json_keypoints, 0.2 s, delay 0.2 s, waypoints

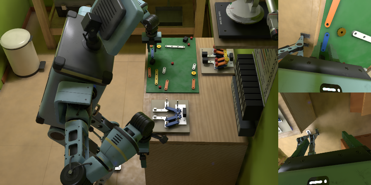R 329 -383 222, 0 0 -100, 0 -100 0, 110. L 332 429 42, 0 0 -100, 100 3 0, 27. Base. Camera 417 -1182 1563, -7 64 -76, 100 5 -5
{"right": {"points": [328.8, -383.2, 341.5, 328.8, -318.2, 221.5, 328.8, -448.2, 221.5]}, "left": {"points": [331.4, 429.4, 162.1, 354.9, 430.2, 42.1, 308.2, 428.8, 42.0]}, "base": [0.0, 0.0, 0.000]}

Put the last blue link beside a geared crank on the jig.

{"right": {"points": [329.0, -382.5, 341.3, 329.1, -317.5, 221.4, 329.0, -447.5, 221.3]}, "left": {"points": [330.6, 429.6, 149.8, 354.2, 430.7, 29.8, 307.4, 429.2, 29.7]}, "base": [-0.1, 0.1, 0.000]}
